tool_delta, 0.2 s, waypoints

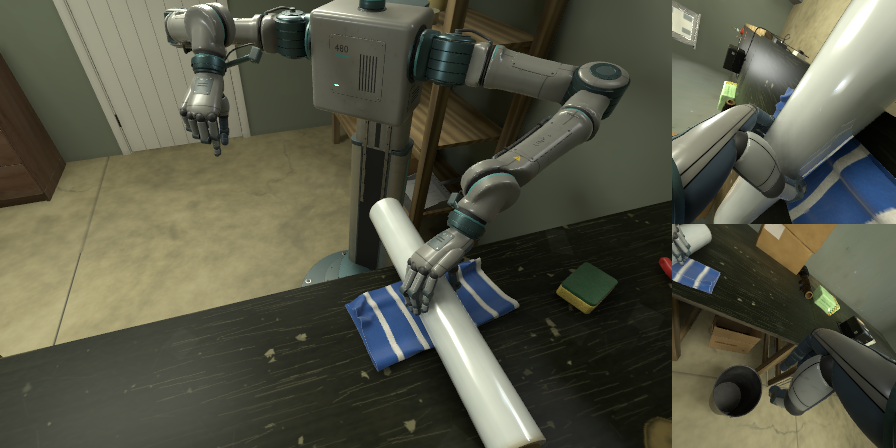R -238 393 666, 1 100 0, -12 0 -99, 11, tips 15 26 122, 15 68 123, 6 36 87, -8 31 78, -18 32 70. L 173 554 402, 11 93 -35, 95 0 30, 69, tips 14 -4 123, 21 -88 123, 4 -87 123, -12 -88 119, -28 -82 106. Camera 1410, 0 68 73, 100 0 0

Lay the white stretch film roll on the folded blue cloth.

R500500500500500500499t500500500i500500500m500500500r500500499l500500500 L499500498500500500485t500465493i500520500m500510499r499505500l501497499
